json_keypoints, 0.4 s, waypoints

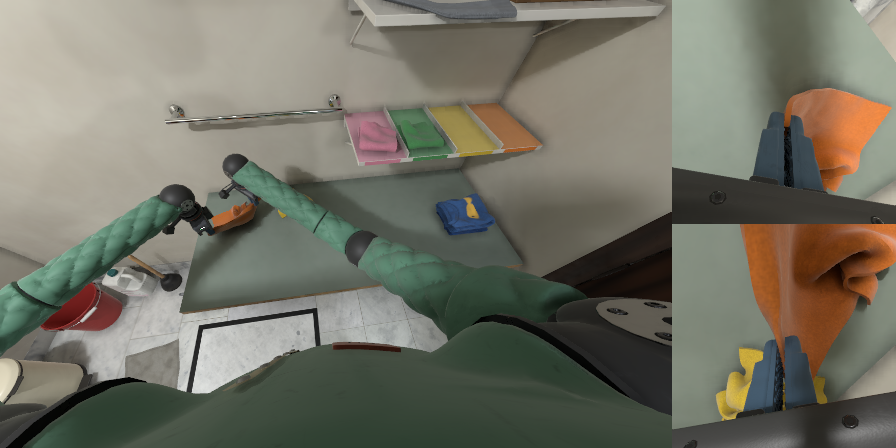R 789 235 894, 13 1 -99, 66 75 10, 4. L 669 393 891, 12 0 -99, 87 49 10, 3. Base. Head -9 54. Camera 136 -3 1603, 57 -9 -82, -15 -99 1
{"right": {"points": [773.0, 233.1, 1012.5, 780.5, 225.7, 892.3, 796.7, 244.0, 894.7]}, "left": {"points": [655.1, 392.5, 1010.6, 679.4, 398.2, 892.6, 659.6, 387.0, 890.2]}, "base": [0.0, 0.0, 0.000], "head": [-0.151, 0.949]}

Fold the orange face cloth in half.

{"right": {"points": [768.7, 229.1, 1021.8, 778.0, 221.8, 901.9, 793.2, 237.4, 904.1]}, "left": {"points": [656.3, 394.9, 1019.7, 680.6, 400.4, 901.7, 660.9, 389.4, 899.4]}, "base": [-0.1, 0.3, 0.000], "head": [-0.152, 0.947]}
